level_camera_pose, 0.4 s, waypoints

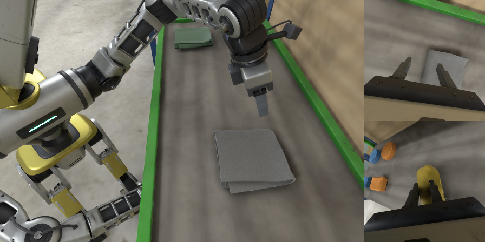R 9 755 356, 57 67 48, 34 34 -88, 26. L 165 344 362, 35 94 1, 2 0 -100, 65. Camera 1449, -3 75 66, 100 4 0
R502689339557567548534534412026 L541586340535594501502500400065

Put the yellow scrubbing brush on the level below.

R502691339557567548534534412016
